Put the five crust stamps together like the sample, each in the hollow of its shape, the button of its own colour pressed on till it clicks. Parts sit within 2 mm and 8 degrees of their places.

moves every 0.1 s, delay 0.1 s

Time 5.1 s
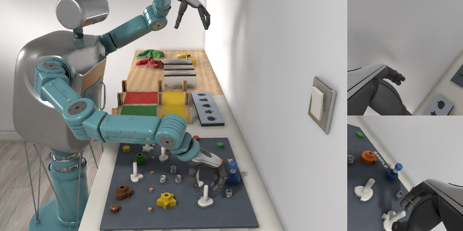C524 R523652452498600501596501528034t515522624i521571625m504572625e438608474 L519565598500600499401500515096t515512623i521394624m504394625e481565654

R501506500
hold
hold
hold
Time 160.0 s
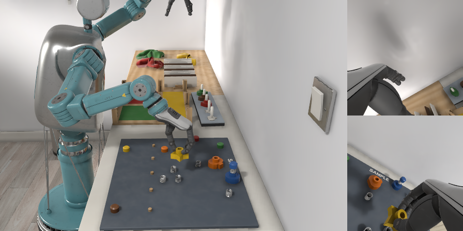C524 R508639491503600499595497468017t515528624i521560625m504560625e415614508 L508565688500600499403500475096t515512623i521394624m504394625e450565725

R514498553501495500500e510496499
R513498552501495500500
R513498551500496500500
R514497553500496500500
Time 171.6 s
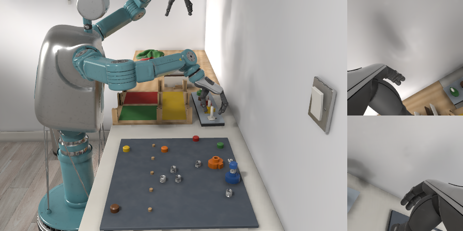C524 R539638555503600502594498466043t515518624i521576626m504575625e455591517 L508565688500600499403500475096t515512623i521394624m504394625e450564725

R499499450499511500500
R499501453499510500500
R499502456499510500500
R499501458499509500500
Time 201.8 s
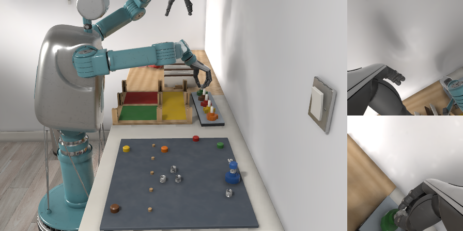C524 R537651668502600499599498511010t515533624i521559625m504558625e491592596 L508565688500600499403500475096t515512623i521394624m504394625e450564725

R500504501
hold
hold
hold
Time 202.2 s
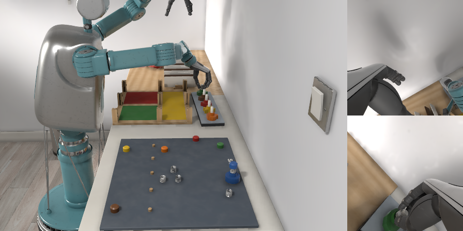C524 R537652669502600499599498511010t515533624i521559625m504558625e491592597 L508565688500600499403500475096t515512623i521394624m504394625e450564725

R500502500
R499503499
hold
R500501500
hold
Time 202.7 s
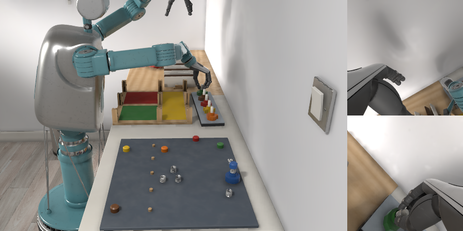C524 R537652669502600499599498510010t515533624i521559625m504558625e491593597 L508565688500600499403500475096t515512623i521394624m504394625e450564725

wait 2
Rt500504499i500498499m500499500
Rt500499500i500499500m500499500
Ri500501500m500501500
Rt500498500i500502500m500502500
Rt500498500i500503500m500503500
Rt500497500i500503500m500503500
Rt500492500i500509500m500510500
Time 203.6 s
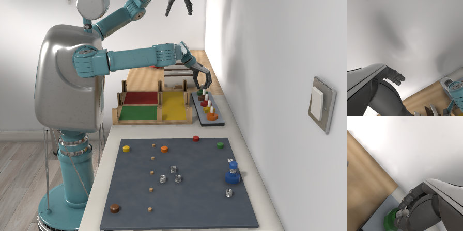C524 R537653669502600499599498511016t515530625i521563625m504561625e491593597 L508565688500600499403500475096t515512623i521394624m504394625e450564725

Rt500490500i500511500m500512500
Ri500509500
hold
hold
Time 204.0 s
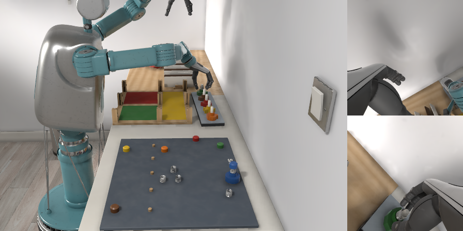C524 R537652669502600499599498511037t515521624i521573625m504573625e491593597 L508565688500600499403500475096t515512623i521394624m504394625e450564725

hold
R500498500
R500496500
R500492499
R500487499e500490498
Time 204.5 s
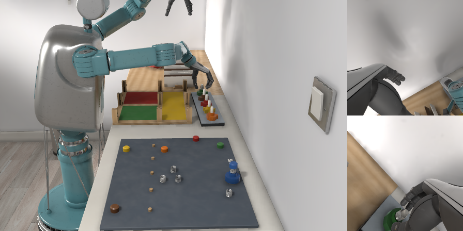C524 R537651669502600499599498511037t515521624i521573625m504573625e491592597 L508565688500600499403500475096t515512623i521394624m504394625e450564725

R500483499
R499481500
R499484500500500501500
R499489501
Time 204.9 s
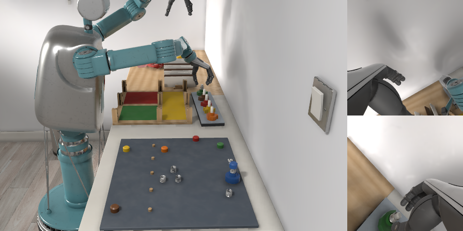C524 R537644668502600499599498511037t515521624i521573625m504573625e491588596 L508565688500600499403500475096t515512623i521394624m504394625e450564725

R500495500
hold
R500500500
hold
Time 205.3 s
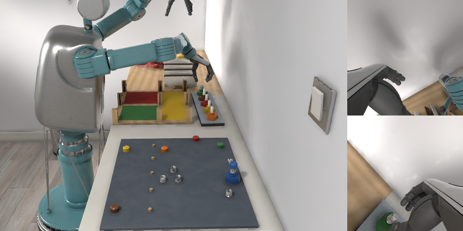C524 R537642668501600499599499511037t515521624i521573625m504573625e491587596 L508565688500600499403500475096t515512623i521394624m504394625e450565725

hold
R500499497
R499497494
R498493488
R496491482
R495490475500501500500
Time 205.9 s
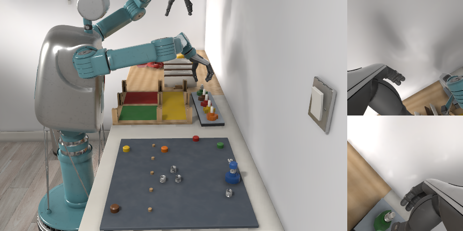C524 R536641665501600499599499511037t515521624i521573625m504573625e492586591 L508565688500600499403500475096t515512623i521394624m504394625e450565725

R494492468e500490468
R492495461500502500500
R491499454
R490502449500502500500
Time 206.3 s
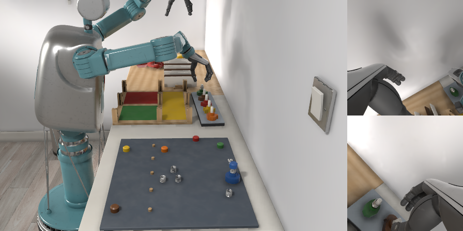C524 R533638651502600500600498509037t515521624i521573625m504573625e491583575 L508565688501600499403500475096t515512623i521394624m504394625e450565725

R489502446e490499448
R488502446500502501500
R488501446
R489500445500502501500e477503448
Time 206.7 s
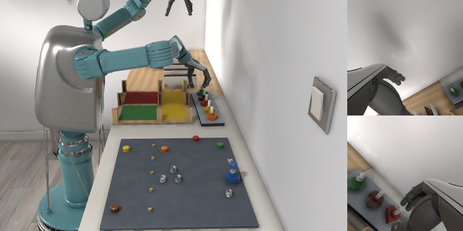C524 R528639629502600500600498506037t515521624i521573625m504573625e486584553 L508565688500600499403500475096t515512623i521394624m504394625e450565725

R490500445
R490500446499502500500
R490501446
R490500448500502500500
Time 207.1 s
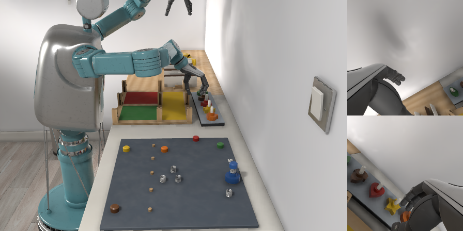C524 R524639606502600500600498504038t515521624i521573625m504573625e474587533 L507565688501600499403500475096t515512623i521394624m504394625e450564725

R488501449
R489502448500502501500
R491502446
R491500445500502500500
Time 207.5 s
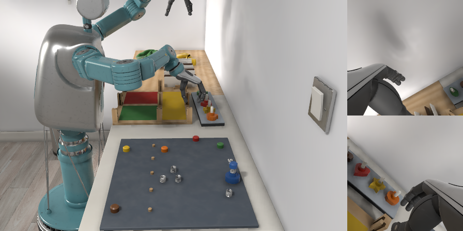C524 R520639584502600501600498502037t515521624i521573625m504573625e456593517 L508565688501600499403500475096t515512623i521394624m504394625e450564725

R490499444
R489500445500501500500
R488501445500502501500e453519486
R488500446
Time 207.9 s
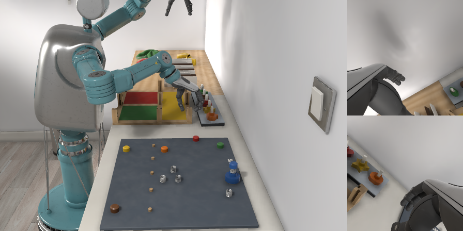C524 R515639561502600501600498500037t515521624i521573625m504573625e435600509 L508565688501600499403500475096t515512623i521394624m504394625e450564725

R489499446500502500500e460520494 Le501501499
R489497446
R487499447499502500500
R487501451e472512501
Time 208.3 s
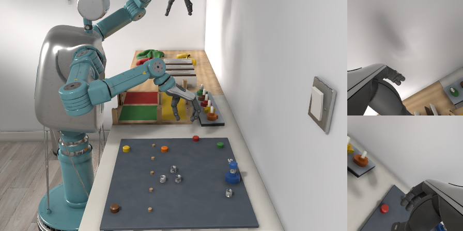C524 R510638538502600501600498498038t515521624i521573625m504573625e419607507 L507565688501600499403500475096t515512623i521394624m504394625e450565725

R489501454500502500500
R492500457
R493500458500501500500
R493500461499501500500e492505502
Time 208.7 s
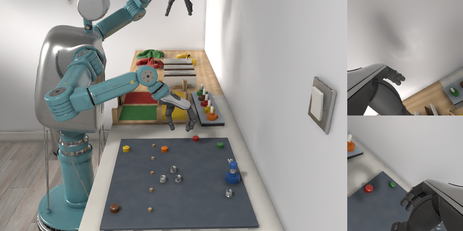C524 R506639519503600501600498496038t515521624i521573625m504573625e411610508 L508565688500600499403500475096t515512623i521394624m504394625e451565725

R493501464
R495504468500501500500
R496509472
R496514476500501500500
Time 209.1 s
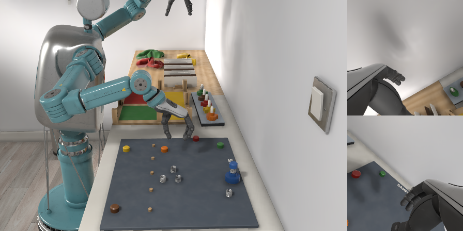C524 R503640505503600501600498494038t515521624i521573625m504573625e408611508 L508565688501600499403500475096t515512623i521394624m504394625e450565725

R496517479
R496517483e496506502
R496516486
R496515490
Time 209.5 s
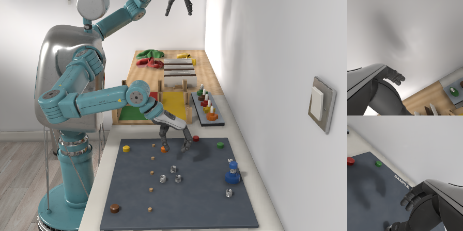C524 R502646497503600501600497494038t515521624i521573625m504573625e407613509 L508565688500600499403500475096t515512623i521394624m504394625e450564725

R496516493
R498514496
R499513497
R499511499
